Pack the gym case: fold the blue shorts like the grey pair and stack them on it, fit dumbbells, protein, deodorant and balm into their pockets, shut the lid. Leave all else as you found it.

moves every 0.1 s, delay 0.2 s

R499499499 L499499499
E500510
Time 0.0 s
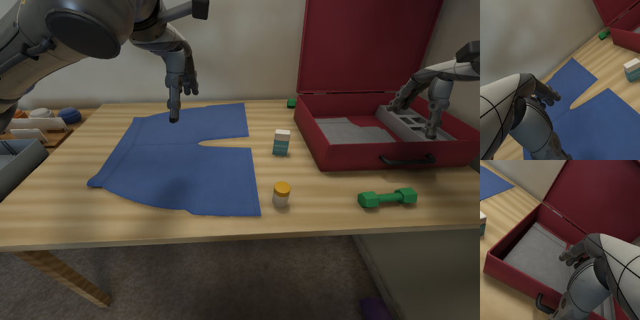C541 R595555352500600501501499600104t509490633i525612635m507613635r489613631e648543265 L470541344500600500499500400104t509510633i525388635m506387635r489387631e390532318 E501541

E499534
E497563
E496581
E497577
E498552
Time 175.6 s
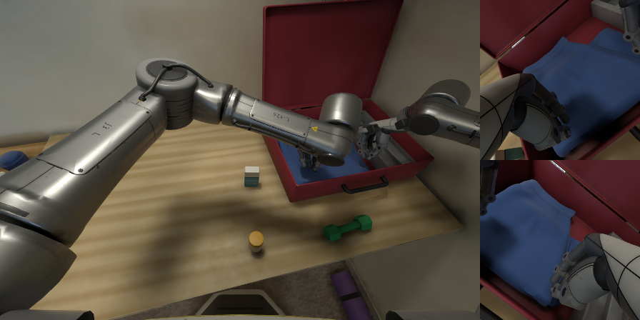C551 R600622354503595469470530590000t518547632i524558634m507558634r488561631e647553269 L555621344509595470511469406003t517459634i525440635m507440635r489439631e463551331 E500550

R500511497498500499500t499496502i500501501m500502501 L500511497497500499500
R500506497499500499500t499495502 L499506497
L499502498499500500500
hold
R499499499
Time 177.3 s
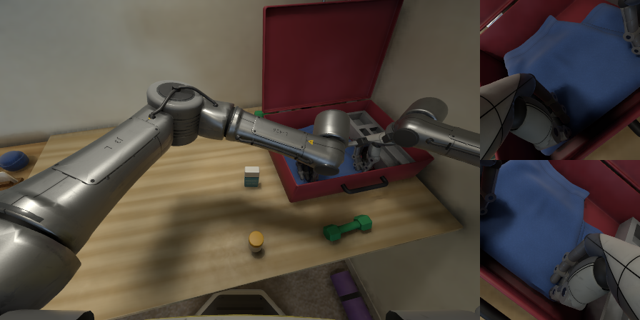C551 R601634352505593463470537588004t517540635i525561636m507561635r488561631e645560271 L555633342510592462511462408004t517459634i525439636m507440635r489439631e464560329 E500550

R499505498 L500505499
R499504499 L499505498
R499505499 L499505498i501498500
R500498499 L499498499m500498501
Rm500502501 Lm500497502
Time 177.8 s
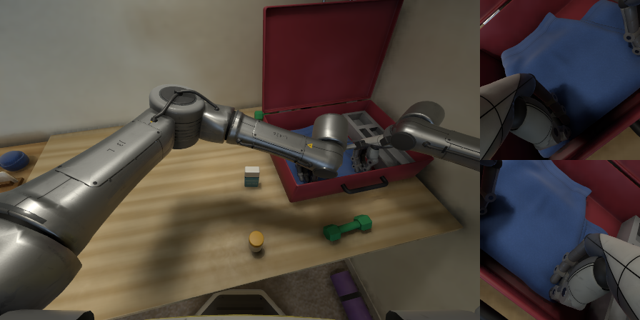C551 R601636353505593463471537588003t517540635i525560635m507559635r488561631e645561272 L556636342510592463511462408002t517459634i524441635m506441634r489439631e465562329 E500550

Rm500502501 L500499498i501497501
Li500497501
Ri501502500m500502501 Lm500497501
L499500499i500497501
R499498499 L499499498
R499493499e499495502 L499493498i501498501e501494499
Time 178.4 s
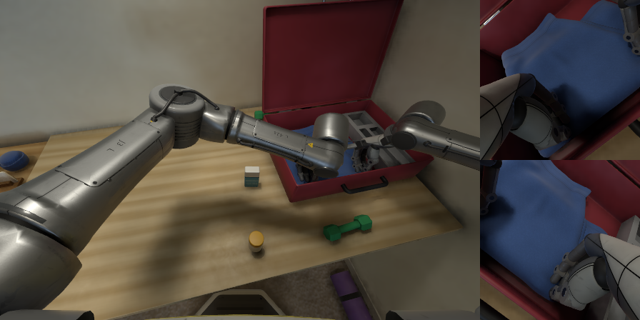C551 R601636352505593463470537588004t517540634i525560635m507560635r488561631e645561271 L556635342510592463511462408004t517459634i525439635m506440635r489439631e465561329 E500550

R499485499e499487502 L499485499e501486499
R499477499e499481502 L499477499e501480499
R499472498i499499500m500499500e499477502 L499472498i500501500m500501500e501477500
R499472499e499478502 L499473499i499502499e501476500
R499475499e499480502 L499476499m500502499e502478500
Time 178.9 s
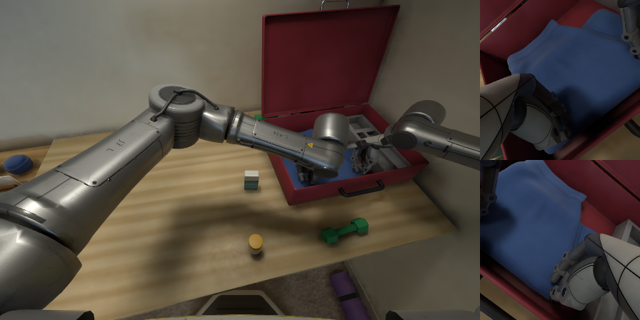C551 R601635352505593463470537588005t517540635i526562635m507562636r488561631e645562271 L556635341510592463511462408006t517459634i526437636m506437636r489439631e465563329 E500550

R499480499e499483502 L499480499e502482499
R499481499e499483502 L499481499e502482499
R499480499e499483502 L499480499e502481499
R499479499e499482502 L499479499e502481499
R499482499e498483503 L499482499e502483499
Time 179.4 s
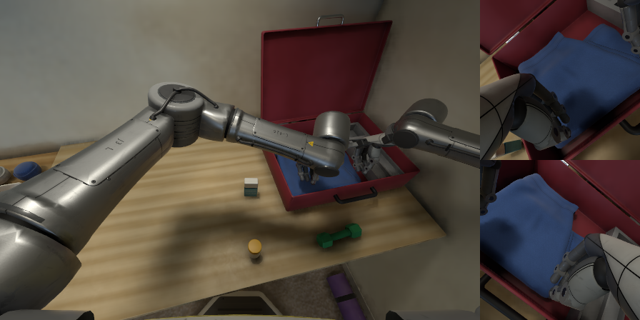C551 R601634352505593463470537588004t517540635i525561635m507561636r488561631e645561271 L556634341510592463511462408004t517459634i525439635m506439635r489439631e464562329 E500550

R499488499e498488503 L499488499e502488498
hold
hold
hold
hold
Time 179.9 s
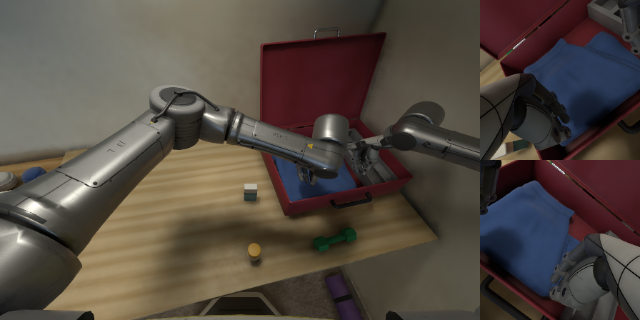C551 R601636352505593463470537588004t517540635i525561635m507561636r488561631e645561271 L556636342510592463511462408004t517459634i525439635m506439635r489439631e465562329 E500550

hold
B498500504
B490501516
B479501533
B470501549
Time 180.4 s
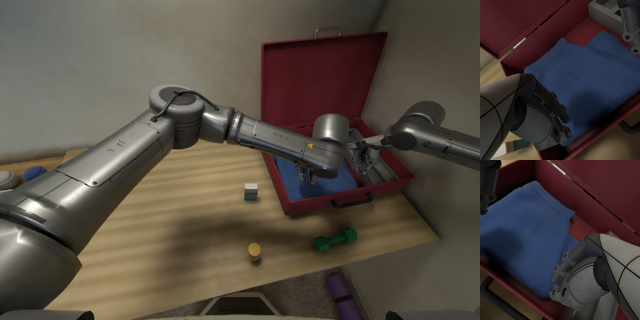C551 R601636352505593463470537588004t517540635i525561635m507561636r488561631e645561270 L556635341510592462511462408004t517459634i525439635m506439635r489439631e465562329 E500550

B463501560
B461502563
B464502559
B470501549
B480501533
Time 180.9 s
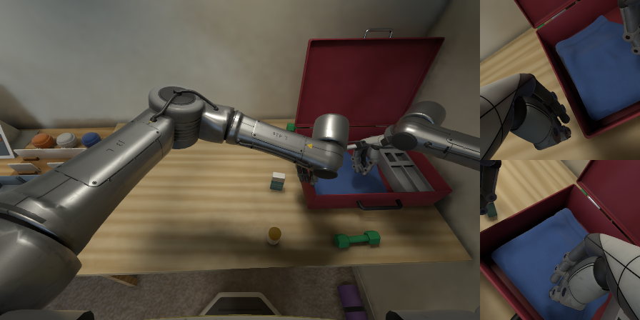C551 R601635352505593463471537588004t517540635i525561635m507561636r488561631e647561270 L556635341510592463511462408004t517459634i525439635m506439635r489439631e468562332 E500550

B491500515
hold
hold
L498499499
hold
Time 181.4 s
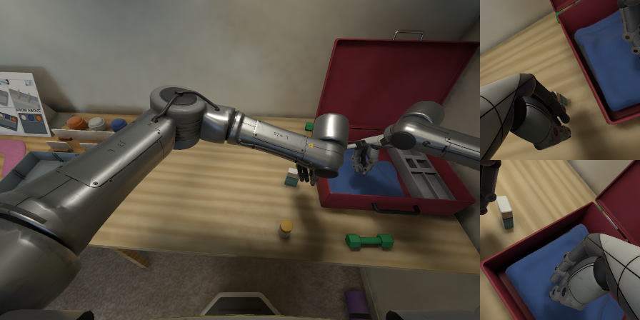C551 R601636353505593463471537588004t517540635i525561635m507561636r488561631e645561271 L556636342510592462511462408004t517459634i525439635m506439635r489439631e465562329 E500550

hold
hold
hold
hold
hold
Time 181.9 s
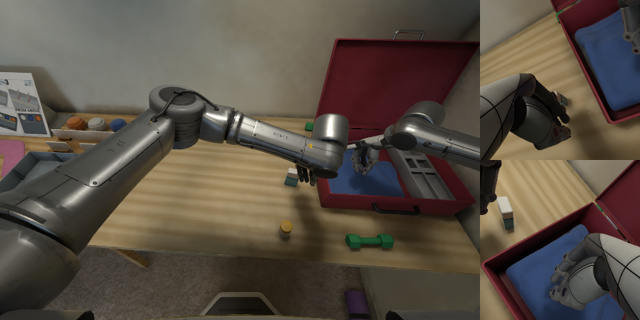C551 R601636352505593463470537588004t517540635i525561635m507561636r488561631e645561271 L556635342510592463511462408004t517459634i525439635m506439635r489439631e465562329 E500550

E498499
E482493
E452483
E418470
E391461
